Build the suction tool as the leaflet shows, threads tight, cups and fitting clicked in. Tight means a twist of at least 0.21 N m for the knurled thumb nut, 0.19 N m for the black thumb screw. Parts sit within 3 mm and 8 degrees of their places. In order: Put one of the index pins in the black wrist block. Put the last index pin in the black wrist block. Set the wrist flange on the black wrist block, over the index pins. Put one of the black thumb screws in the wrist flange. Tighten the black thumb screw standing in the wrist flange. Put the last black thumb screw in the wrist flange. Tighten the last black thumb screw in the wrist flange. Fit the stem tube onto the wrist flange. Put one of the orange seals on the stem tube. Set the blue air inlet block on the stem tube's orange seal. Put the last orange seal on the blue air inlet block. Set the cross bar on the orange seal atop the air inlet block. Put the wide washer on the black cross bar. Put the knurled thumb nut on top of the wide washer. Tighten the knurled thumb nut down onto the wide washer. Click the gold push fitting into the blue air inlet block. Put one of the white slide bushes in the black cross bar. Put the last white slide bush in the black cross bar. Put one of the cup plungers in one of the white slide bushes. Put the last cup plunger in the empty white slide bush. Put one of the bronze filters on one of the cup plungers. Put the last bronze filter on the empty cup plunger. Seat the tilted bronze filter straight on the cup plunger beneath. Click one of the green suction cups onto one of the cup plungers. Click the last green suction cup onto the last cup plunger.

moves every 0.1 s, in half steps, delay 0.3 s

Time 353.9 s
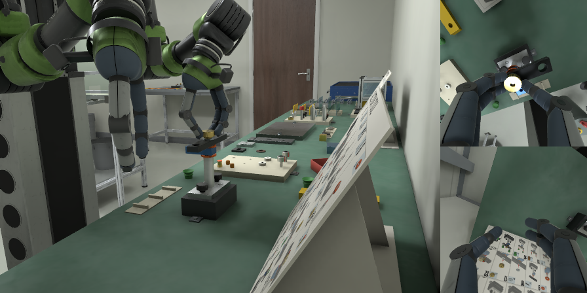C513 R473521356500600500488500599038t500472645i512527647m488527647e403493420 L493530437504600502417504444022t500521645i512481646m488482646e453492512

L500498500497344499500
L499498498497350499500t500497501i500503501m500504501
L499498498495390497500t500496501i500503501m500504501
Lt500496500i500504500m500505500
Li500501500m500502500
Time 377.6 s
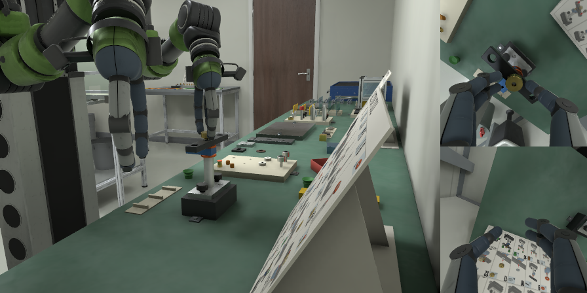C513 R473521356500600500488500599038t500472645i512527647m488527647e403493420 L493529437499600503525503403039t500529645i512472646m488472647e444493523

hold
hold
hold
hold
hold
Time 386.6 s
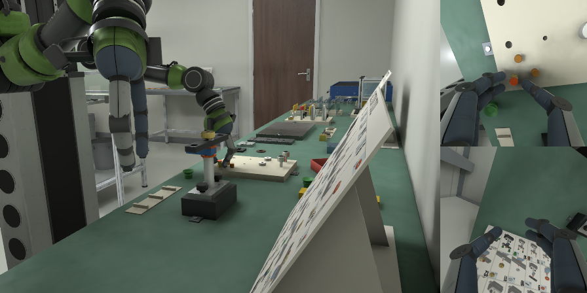C513 R473521356500600500488500599038t500472645i512527647m488527647e403493420 L498564500498600508578507438026t500522646i512479646m488479646e407485537

Lt500495500i500505500m500505500
Lt500495500i500505500m500505500
Lt500495500i500505500m500505500
Lt500495500i500505500m500505500
Lt500494500i500505500m500505500
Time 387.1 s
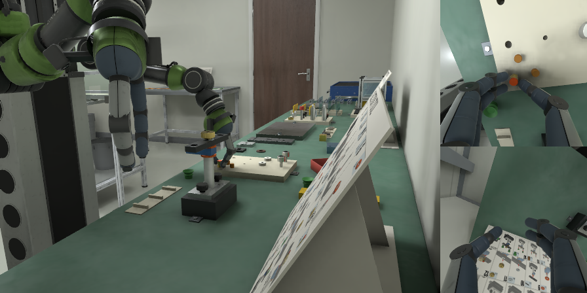C513 R473521356500600500488500599038t500472645i512527647m488527647e403493420 L498564500498600508578507438015t500516646i512484646m488484646e407485537

L498498501t500500499i500499500m500505500
L498494501i500499499m500505500
L500488500t500497499i500503499m500500499
L501476502t500493498i500506498m500501499
L501470502t500490497i500508498m500503498
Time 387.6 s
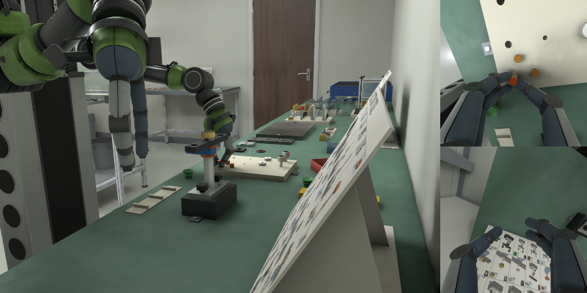C513 R473521356500600500488500599038t500472645i512527647m488527647e403493420 L498564500498600508578507438005t500512646i512487647m488491647e407485537

L501476502t500490496i500510497m500505498
hold
Lt500493497i500512496
hold
L498498501
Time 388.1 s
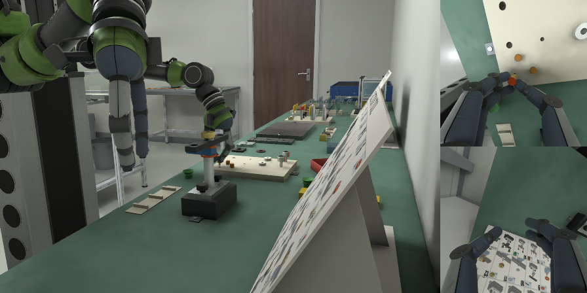C513 R473521356500600500488500599038t500472645i512527647m488527647e403493420 L498561500498600508578507438001t500509645i512486647m488494645e407484537

hold
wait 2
L493482479500506500500
L486464454501514502500
L477442419503526501500
L471428394505538503500
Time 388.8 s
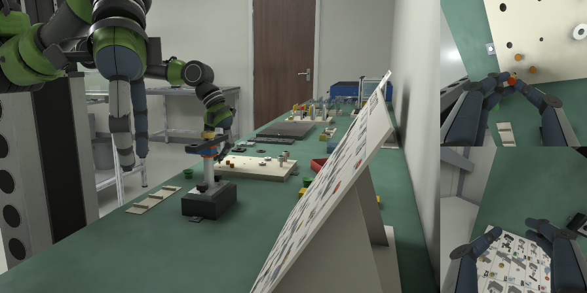C513 R473521356500600500488500599038t500472645i512527647m488527647e403493420 L498560500498600508578507438000t500508645i512486648m488497644e407484537

L465418375505548503500
L459412364505556503500
L460410360507562502500
L459410358507564502500
L462412359507562502500t500494498i500513495
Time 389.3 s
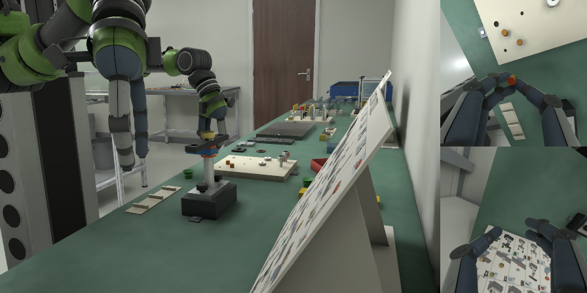C513 R473521356500600500488500599038t500472645i512527647m488527647e403493420 L494550485499599511566509425000t500508645i512486648m488497644e415486545

L463418363507558502500
L465430369507550502500
L468448380505540503500
L475482409503526501500
L484514444
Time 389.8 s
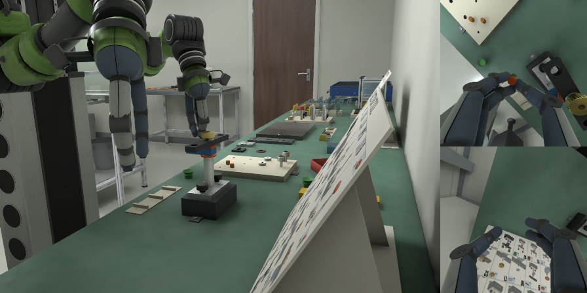C513 R473521356500600500488500599038t500472645i512527647m488527647e403493420 L487533458504599515530514406000t500509645i512487648m488497644e435492538

L492524475
L496518493
hold
hold
hold
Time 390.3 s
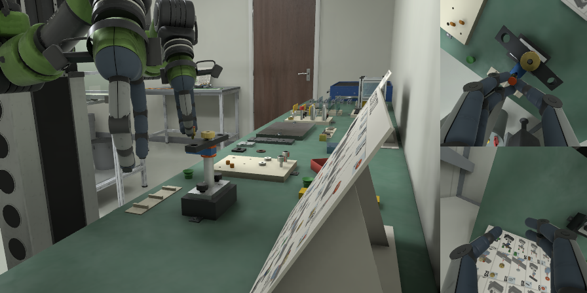C513 R473521356500600500488500599038t500472645i512527647m488527647e403493420 L483529440506598517512517402000t500509645i512487647m488497644e443493525

hold
L499502503494500500500
L497506505489500499500
L497508505489500499500
L497508505
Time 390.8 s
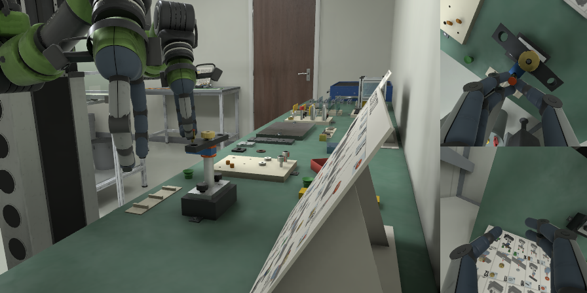C513 R473521356500600500488500599038t500472645i512527647m488527647e403493420 L483530440506598517512516402000t500509645i512487647m488497644e443493525

L499506504
L501506502
L501506502
L501506502
hold
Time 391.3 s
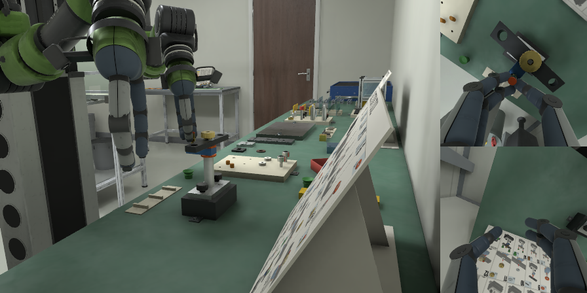C513 R473521356500600500488500599038t500472645i512527647m488527647e403493420 L483532441506599512512511401000t500509645i512487647m488497644e442493528

L499502503
hold
hold
hold
L499502503t500492497i500513494m500501499
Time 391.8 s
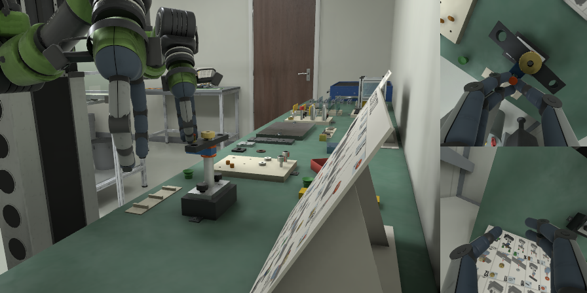C513 R473521356500600500488500599038t500472645i512527647m488527647e403493420 L483533441506599512512511401000t500509645i512488647m488497644e442493528

L497504503m500502499
L497508503i500514494
L497510503t500491497
L499510503
L501508502
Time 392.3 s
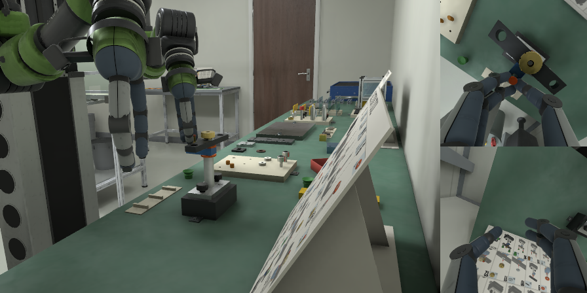C513 R473521356500600500488500599038t500472645i512527647m488527647e403493420 L483533441506599512512511401000t500509646i512488647m488498644e442493529

hold
hold
L499502504
L499498504
hold
L499498503
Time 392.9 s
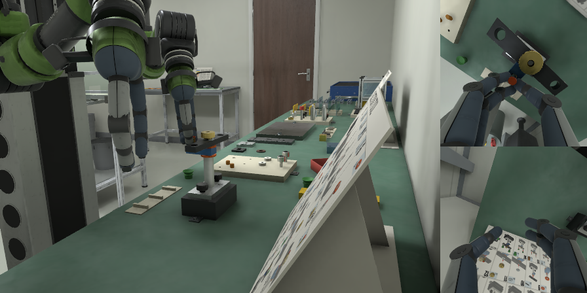C513 R472521356500600500488500599038t500472645i512527647m488527647e403493420 L483534441506599512512511401000t500508646i512487647m488498644e442493529

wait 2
L499496503t500494497i500513495m500501500
L501494502i500512495m500499501
L501490502t500495498i500511496
Li500510496
L500490500m500499500
hold
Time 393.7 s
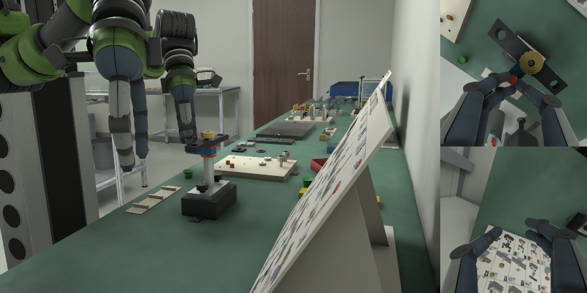C513 R473521356500600500488500599038t500472645i512527647m488527647e403493420 L483534441506599512512511401000t500509646i512487647m488498644e442493529

Li500509496m500499500
Lt500495498
hold
hold
Lt500497499i500505498
Lt500499500i500501500
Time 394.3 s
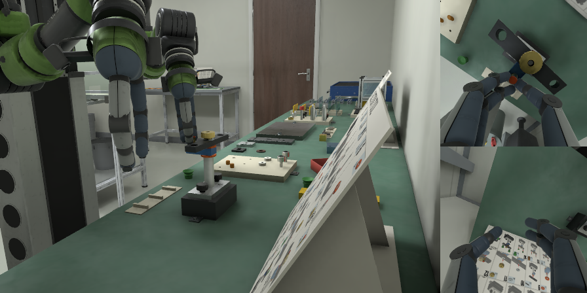C513 R473521356500600500488500599038t500472645i512527647m488527647e403493420 L483533441506599512512511401001t500510646i512487648m488497644e442493529

Lt500502500i500499500m500498500
Lt500503500i500498500m500497500
L497498503t500504499i500497499m500495500
Lt500508499i500493499m500491501
Lt500510500i500492499m500487502
Lt500508500i500496499m500488502
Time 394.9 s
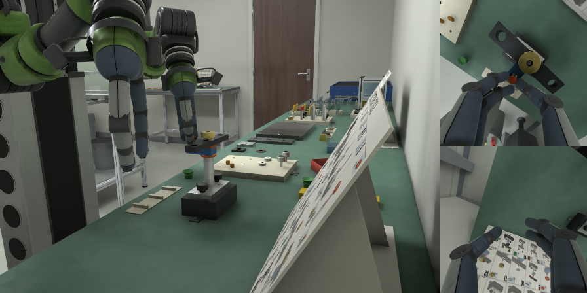C513 R473521356500600500488500599038t500472645i512527647m488527647e403493420 L483533440506599512512511401006t500512646i512484648m488495644e442493528

Lt500504500
Li500501500
L499496503i500501500m500498500
L498488501
L500480500
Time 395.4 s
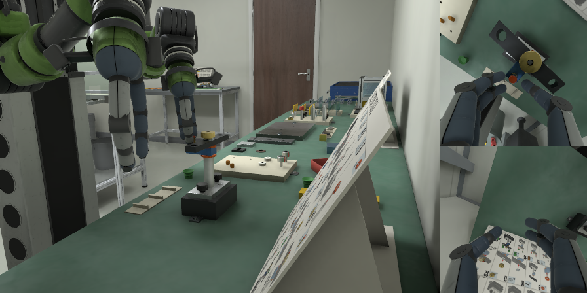C513 R473521356500600500488500599038t500472645i512527647m488527647e403493420 L483532441506599512512511401026t500522646i512478647m488481646e442493528

L500470500
L501472502
hold
L499490503
hold
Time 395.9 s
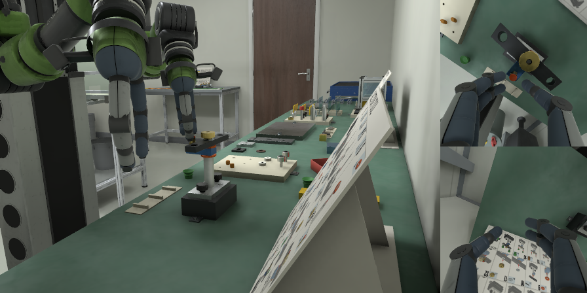C513 R473521356500600500488500599038t500472645i512527647m488527647e403493420 L483529440506599512512511401026t500522646i512479647m488479646e442493528

hold
hold
L499484503478500490500
L497470503458504480500
L497464503445516471500
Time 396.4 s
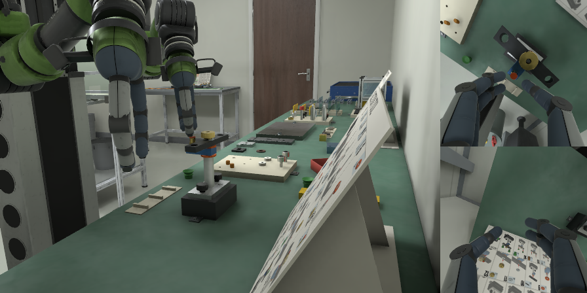C513 R473521356500600500488500599038t500472645i512527647m488527647e403493420 L483528441506599512512511401026t500522646i512479647m488479646e442493527

L496468501447534466500
L499476496461554462500
L500484494476570457500
L503490491490578455500
L503494491499582452500t500504500i500496500m500496500
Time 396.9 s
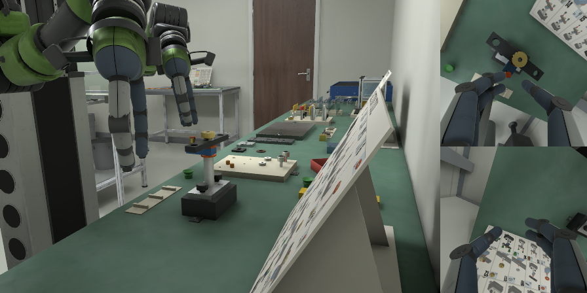C513 R472521356500600500488500599038t500472645i512527647m488527647e403493420 L483523440520597484501483401026t500522646i512479647m488479646e436491540

L501496491505584450500t500507500i500493500m500493500
L500496494507584450500i500494500
L499496496509584449500
L501496496511584448500m500498500
L501498496515584447500
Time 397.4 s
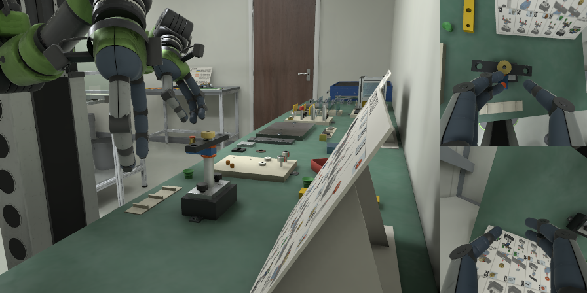C513 R473521356500600500488500599038t500472645i512527647m488527647e403493420 L484521438535587465446488417035t500527646i512474647m488475646e431489546

L500498494517582446500
L500498494519580446500
L500498494519580446500
L501498496520580445500
L499500498520578443500
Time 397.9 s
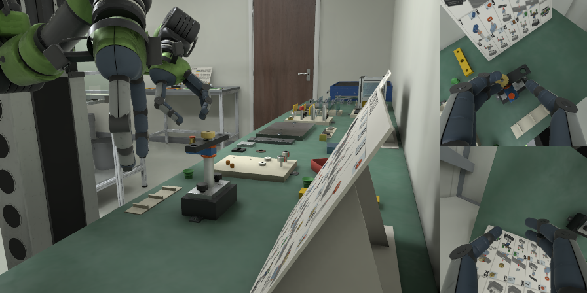C513 R473521356500600500488500599038t500472645i512527647m488527647e403493420 L484521436540577450411520459040t500529646i512472647m488472646e431490543

L501500497520576443500
L501500496519576441500
L501498496521576441500
L501498496521574439500
L501498496521574439500
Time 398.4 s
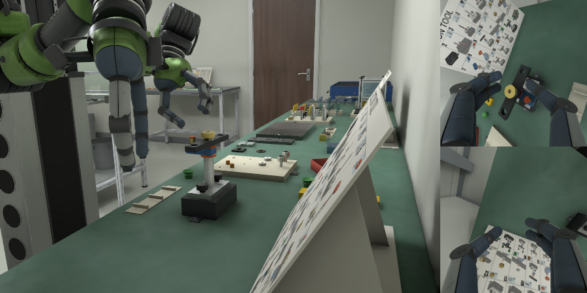C513 R473521356500600500488500599038t500472645i512527647m488527647e403493420 L485520435538569438418556512040t500529646i512472647m488472646e434491540

L501500496521572439500
L501500496525572440500
L503500495529572440500
L502498493532572442500
L502498493534572443500
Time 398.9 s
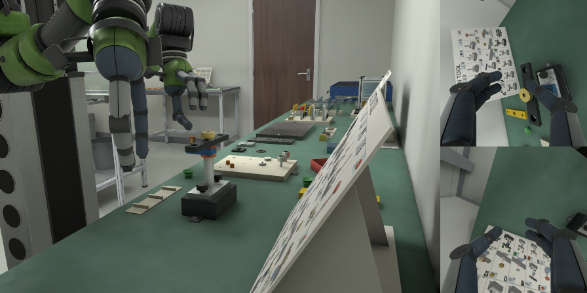C513 R473521356500600500488500599038t500472645i512527647m488527647e403493420 L485520434531563429464577553040t500529646i512472647m488472646e436492539

L502500493534572443500
L502500493534572443500
L502500493532574444500
L501500496532574444500
L503500495531574444500
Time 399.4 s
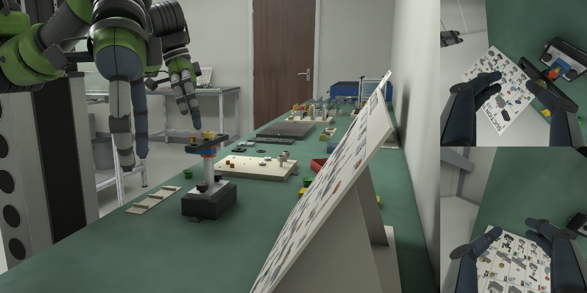C513 R473521356500600500488500599038t500472645i512527647m488527647e403493420 L486521432522568430525565572040t500529646i512472647m488472646e439492537

L500500494530574442500
L502502493528574443500
L502502493526576443500
L502502493526576443500
L502502493526576443500
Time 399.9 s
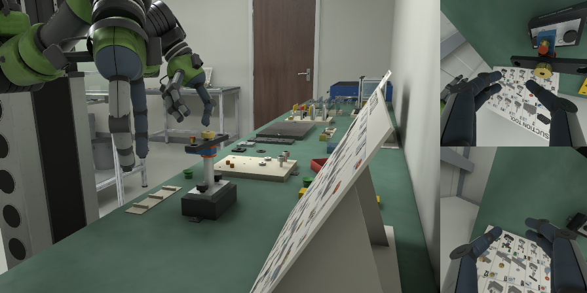C513 R473521356500600500488500599038t500472645i512527647m488527647e403493420 L487521431515576436578531555040t500529646i512472647m488472646e440492537

L500502494526576443500
L502502493527576445500
L503504491530576449500
L505510488535570458500
L504524486548552480500
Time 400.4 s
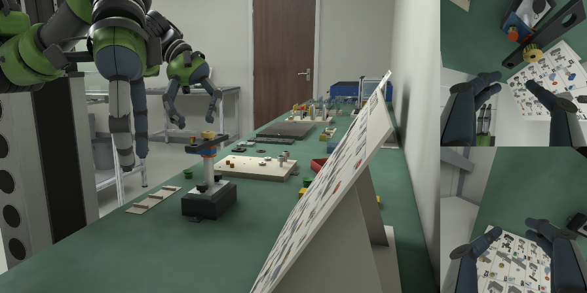C513 R473521356500600500488500599038t500472645i512527647m488527647e403493420 L487522429513582444599490509040t500529646i512472647m488472646e440492540

L505534484563530501500
L503530484579514517500
L502518487583506524500
L499504492565502519500
L497496497
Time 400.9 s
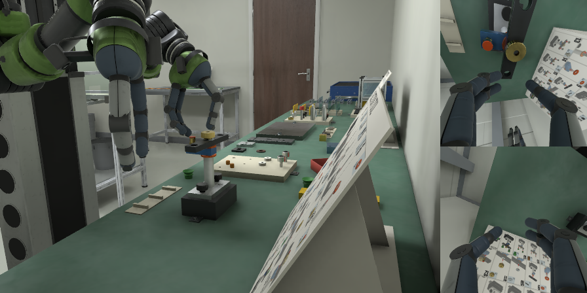C513 R473521357500600500488500599038t500472645i512527647m488527647e403493420 L489526427510594466591478466040t500529646i512472647m488472646e441492535

L494496502516500505500
hold
L497498505
hold
hold
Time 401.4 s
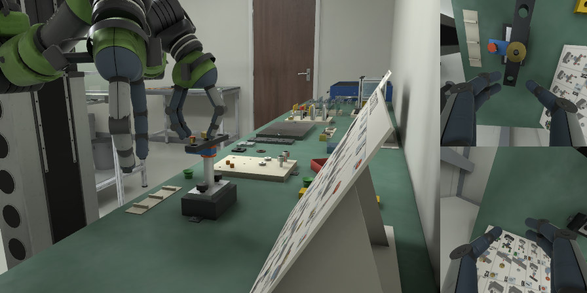C513 R473521356500600500488500599038t500472645i512527647m488527647e403493420 L488528426500600500592500460040t500529646i512472647m488472646e447493514

hold
L498510501
L497522499
L498532501
L500534500
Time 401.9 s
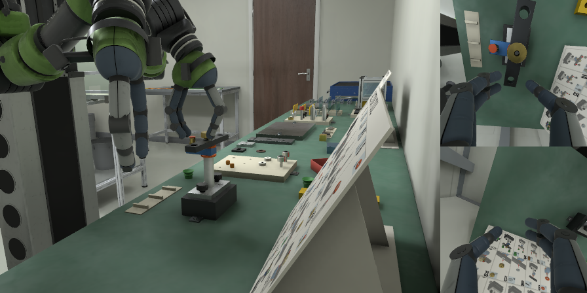C513 R473521356500600500488500599038t500472645i512527647m488527647e403493420 L488528426500600500592500461040t500529646i512472647m488472646e447493513

L504526499
L510514497500500500500
L511506496
L511500496
L508500498
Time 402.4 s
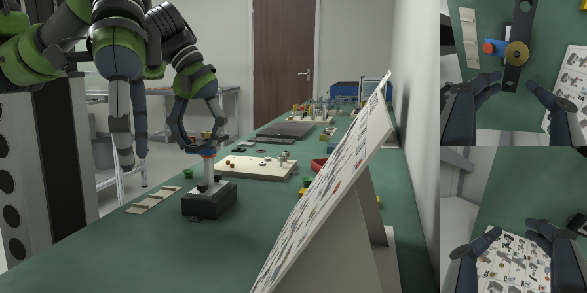C513 R473521356500600500488500599038t500472645i512527647m488527647e403493420 L489533425500600500592500461040t500529646i512472647m488472646e447493514

L504498499
L497494503
L492488507
L492472509
L496460508
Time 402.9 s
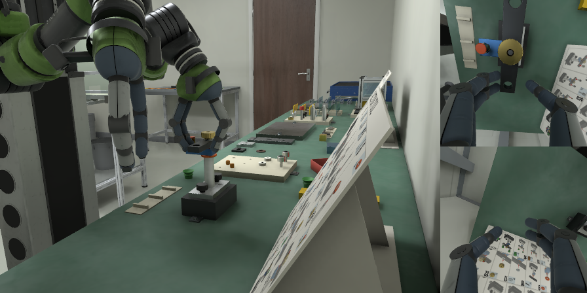C513 R473521356500600500488500599038t500472645i512527647m488527647e403493420 L490534424500600500592500461041t500529646i512471647m488471647e448493512

L499464504
L499476503
L499490503
hold
hold
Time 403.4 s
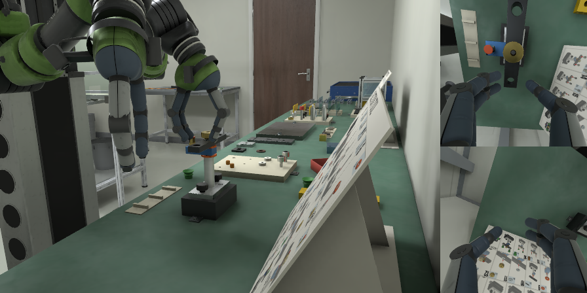C513 R473521356500600500488500599038t500472645i512527647m488527647e403493420 L490529425500600500592500461040t500529646i512472647m488472646e448493513

hold
Lt500507502i500494502m500494502
Lt500521504i500479504m500479504
Lt500535502i500468502m500464502
Lt500534499i500462498m500463499
Lt500527496i500473496m500473496
hold
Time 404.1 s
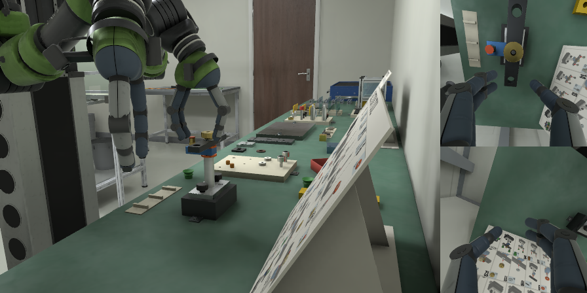C513 R473521356500600500488500599038t500472645i512527647m488527647e403493420 L490528425500600500592500461066t500542649i512459650m488459650e448493512

Li500494498m500495498
Lt500502499
L502496506
L509484522
L520472542
L529460571500498500500
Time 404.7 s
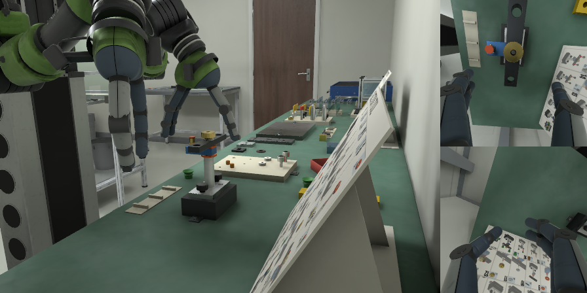C513 R473521356500600500488500599038t500472645i512527647m488527647e403493420 L490528425500600500592500461126t500575646i512426647m488426647e448493512

L536460595500494500500t500496500i500504500m500504500
L549480615500484500500t500488500i500512500m500512500
L556508625500472500500i500512500
L561538626502460499500t500489499i500511499m500510499
L559558622502450499500t500489499i500511499m500511499
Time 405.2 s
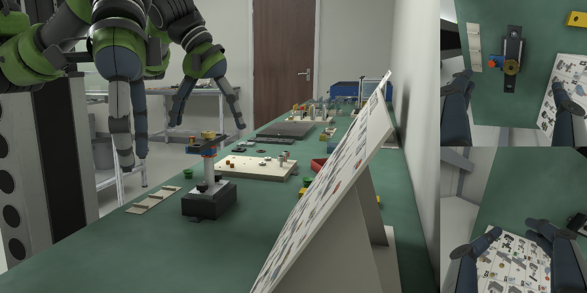C513 R473521356500600500488500599038t500472645i512527647m488527647e403493420 L493524432500600500592500461126t500575646i512426647m488426647e447493517

L558570618502444499500t500489500i500511500m500511500
L555578615501440497500t500488500i500512500m500512500
L555582615501438497500t500487497i500513496m500513497
L555582615501436497500t500488493i500512492m500512493
L557580614502436499500t500487487i500514485m500513486
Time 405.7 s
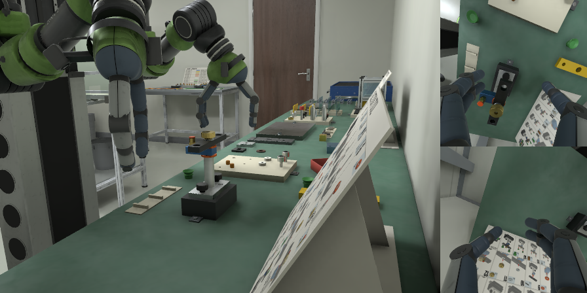C513 R473521356500600500488500599038t500472645i512527647m488527647e403493420 L506529458499600500599501487092t500556645i512446646m488446646e440493529

L561576613502436499500t500487487i500512488m500512487
L562576610501440497500t500488491i500511492m500511491
L562574610501444497500t500489495i500510497m500511496
L556572604501452497500t500500498i500500499m500500499
L550568593501462497500t500496498i500503499m500504499
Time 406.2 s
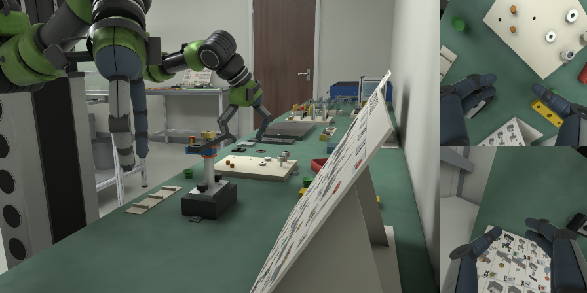C513 R473521356500600500488500599038t500472645i512527647m488527647e403493420 L517545480499600500596501529051t500535634i512468633m488467634e435493531

L537562572501474497500t500499500i500501500m500501500
L526554548502484499500t500496499i500503499m500503499
L515538527t500496499i500503499m500503499
L506520513t500498500i500502500m500502500
Li500501500m500501500
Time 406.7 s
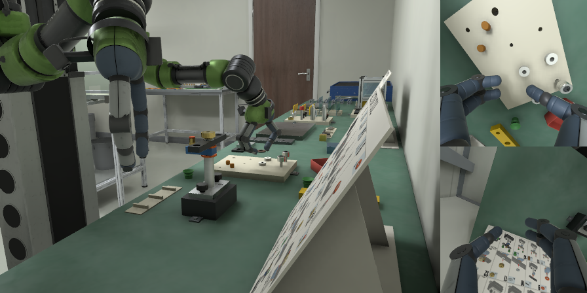C513 R473521356500600500488500599038t500472645i512527647m488527647e403493420 L528559499499600500582501557035t500527629i512475630m488475630e436493526

Lt500500501i500501501m500501501
Lt500499500i500501500m500501500
Lt500501501i500499501m500499501
Lt500500501i500500501m500500501
hold
L498502501m500501500
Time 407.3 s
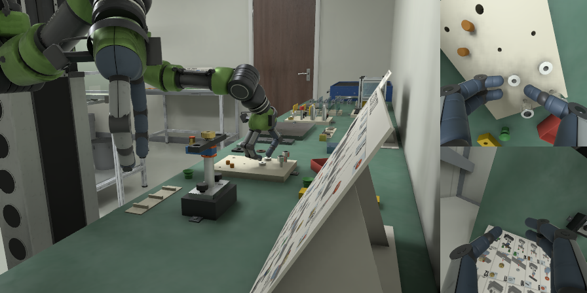C513 R473521356500600500488500599038t500472645i512527647m488527647e403493420 L530564503499600500580500560029t500524629i512477630m488477630e438493525

L499512504499500498500
L500524506
L500528506
L499526504
L501518502
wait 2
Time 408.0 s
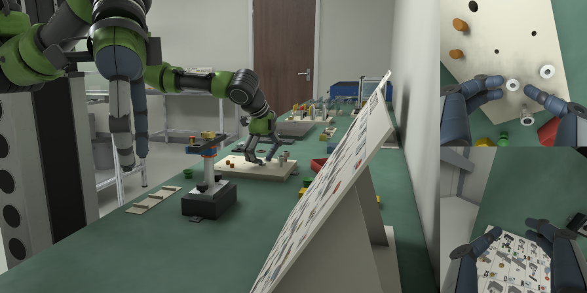C513 R473521356500600500488500599038t500472645i512527647m488527647e403493420 L530568503500600500580500560029t500524630i512477631m488477631e438493525

L498502501
hold
Lt500495500i500506500m500505500
hold
Lt500495500m500505500
Lt500496501i500506500m500505500
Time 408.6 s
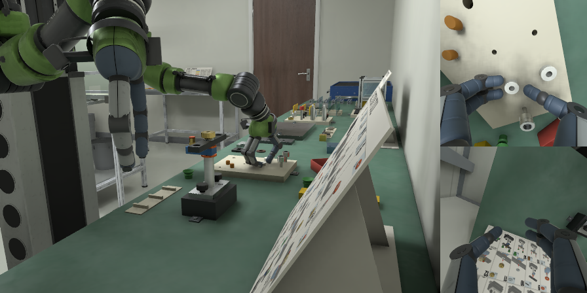C513 R473521356500600500488500599038t500472645i512527647m488527647e403493420 L530569503501600500580499560028t500523629i512477631m488478631e438493525

Lt500496501i500506500m500505500
Lt500496501i500501500m500505500
Lt500499500i500502499m500501500
Lt500498499i500503498m500502499
Lt500497498i500505498m500503498
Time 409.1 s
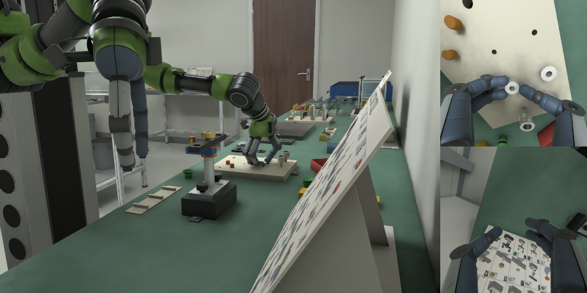C513 R473521356500600500488500599038t500472645i512527647m488527647e403493420 L530569503501600500580499560014t500516630i512484632m488485631e438493525

hold
L498498501i500504498
L499490503
L499482503
L499474503
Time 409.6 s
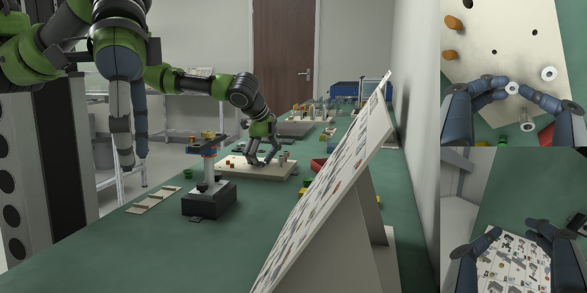C513 R473521356500600500488500599038t500472645i512527647m488527647e403493420 L530569503500600500580500560013t500516629i512485631m488485631e438493525

L498474501t500498499m500502498
L498478501i500503498
L498484501
Lm500502499
Lt500498499
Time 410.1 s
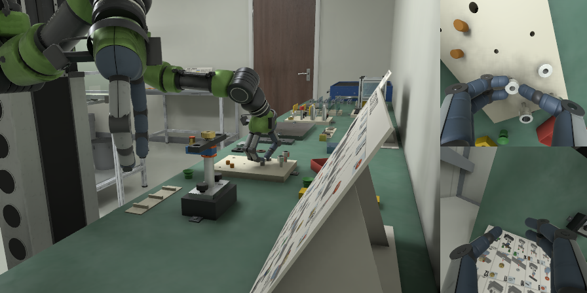C513 R473521356500600500488500599038t500472645i512527647m488527647e403493420 L530566503500600500580500560013t500516629i512485631m488485631e438493525

hold
hold
L496500482i500503499
L494504468
L496508468
L497512478
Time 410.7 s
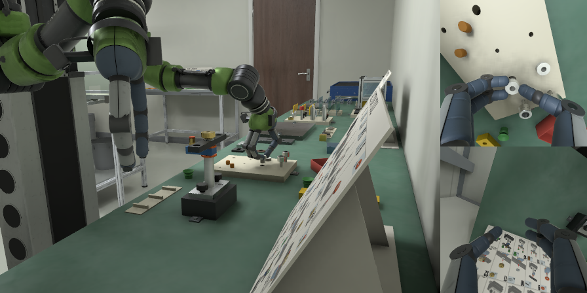C513 R473521356500600500488500599038t500472645i512527647m488527647e403493420 L530564503500600500580500560014t500516629i512485631m488485630e437493525

L499514490
L499516498
L501514502
L499514503t500497499
hold
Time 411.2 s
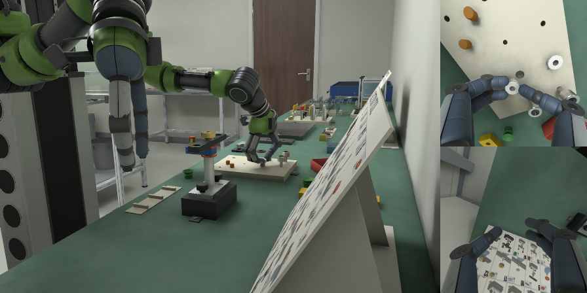C513 R473521356500600500488500599038t500472645i512527647m488527647e403493420 L530566499500600500580500560014t500516629i512485631m488485630e439493525

L499506503
L499498503
L499488503
L499480503
L499474503t500498499
